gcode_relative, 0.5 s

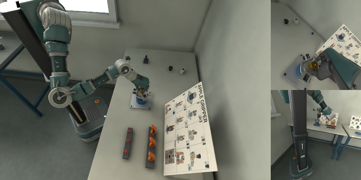R 348 -450 933, 0 1 -100, 84 -54 0, 12, tips 14 28 124, 15 66 125, 7 45 63, -10 42 56, -22 41 51. Base. Camera 27 -913 1653, 31 53 -79, 86 -52 -1

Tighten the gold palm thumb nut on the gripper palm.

G91 G1 X0.8 Y0.1 Z1.1 A-0.5 B-0.2 C-48.7 S0.0
M100 (thumb) -0.7 -3.0 1.0
M100 (index) -0.1 0.7 1.2
M100 (ring) -0.1 1.5 -0.5
